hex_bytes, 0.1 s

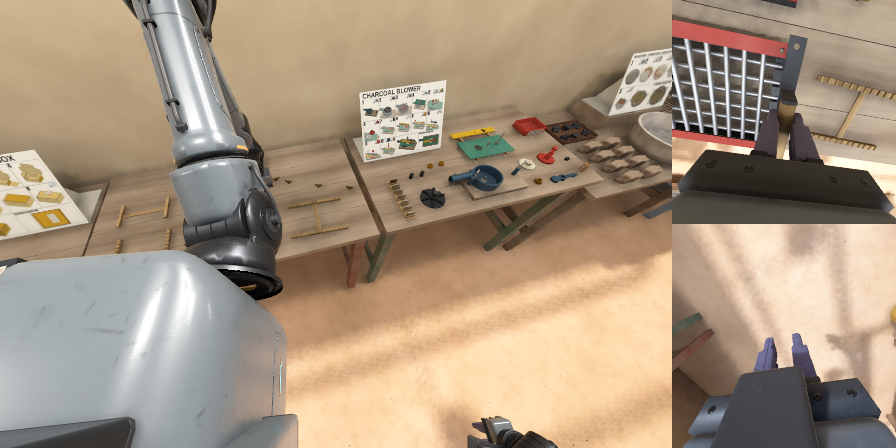R 404 835 -164, 0 100 0, 9 0 -100, 24. L -261 639 511, -1 100 0, 97 1 25, 19. Base. Head 85 58. Camera 1606, 0 85 53, 100 0 0

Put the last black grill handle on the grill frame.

800800800800800800BF07EC7D4851800800800FF3800800800800800
